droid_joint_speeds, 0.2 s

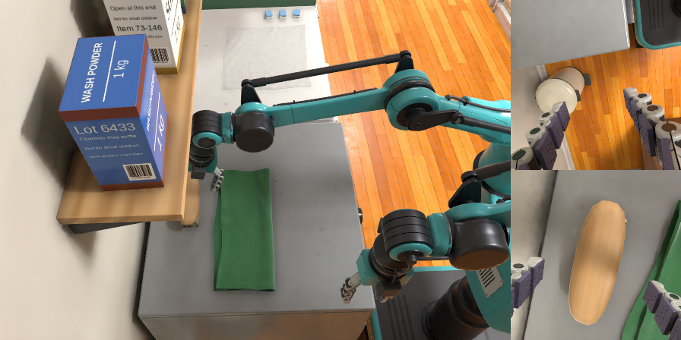R joints -2 69 99 -6 74 -90, 856 -177 96, 28 -9 -96, -96 -5 -27, 104. L joints -2 8 123 0 86 -86, 472 161 183, 7 0 -100, -100 -3 -7, 62. Torso joints 172. Camera 675 472 1048, 1 -59 -81, -100 2 -3

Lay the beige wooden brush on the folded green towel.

[-0.01, 0.36, -0.03, 0.00, 0.00, 0.01, 0.23, 0.00, 0.00, 0.00, 0.00, 0.00, 0.00, 0.47, 0.000]
